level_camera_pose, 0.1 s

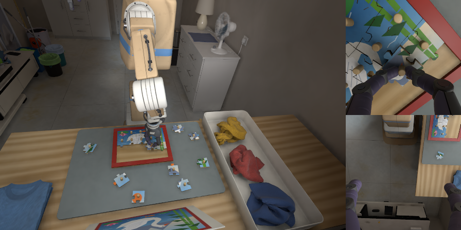R -390 189 858, 0 100 0, 19 0 -98, 126, tips 0 -74 146, 0 74 147. L -34 754 579, 0 100 0, 84 0 -55, 7, tips 0 10 146, 0 -14 146. Base. Camera 805, 7 68 73, 100 -10 0
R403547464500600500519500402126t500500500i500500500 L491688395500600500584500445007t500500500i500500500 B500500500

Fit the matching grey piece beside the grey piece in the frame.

R402547464500600500519500402126 L492689395500600500584500445000t500492497i500513494
